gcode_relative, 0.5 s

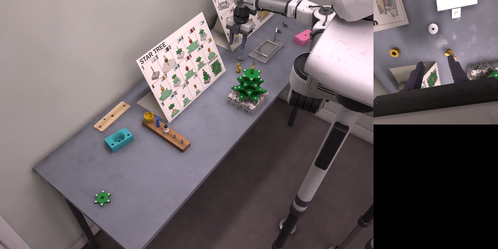R 674 -390 923, 0 7 -100, -100 1 0, 50. Base. Camera 113 850 1948, 36 -53 -77, -83 -56 -1

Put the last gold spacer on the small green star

G91 G1 X105.5 Y-10.9 Z-42.9 A1.9 B0.1 C-13.2 S50.2
